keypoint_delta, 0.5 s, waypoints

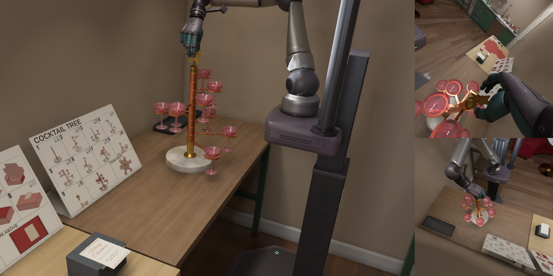R -36 281 1468, 0 100 -1, -30 -1 -96, 44, tips 15 17 125, 23 76 125, 6 76 125, -10 41 66, -21 39 60. Base. Camera 775, 2 41 91, 100 -6 0

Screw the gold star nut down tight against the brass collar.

R500500500496500491503500509t500503500i500498500m500499500r500500500l500500500 B500500500
